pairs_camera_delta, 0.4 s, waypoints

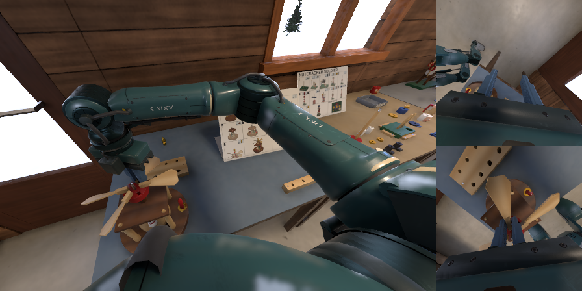R -213 86 391, 0 73 69, 98 13 -13, 12. L -543 166 207, 1 73 69, -73 -47 50, 51. Base. Head -20 43. Camera 548, 0 -73 -69

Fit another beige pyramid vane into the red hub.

R: position x=+35 y=-38 z=-23 rotation rx=+0.2 ry=+0.3 rz=+0.3 grip=+10 | L: position x=+0 y=+1 z=+0 rotation rx=+0.0 ry=+0.5 rz=+0.5 | base forward=+0 left=+0 turn_left=+0.0 | head pan=-0.2 tilt=+0.0
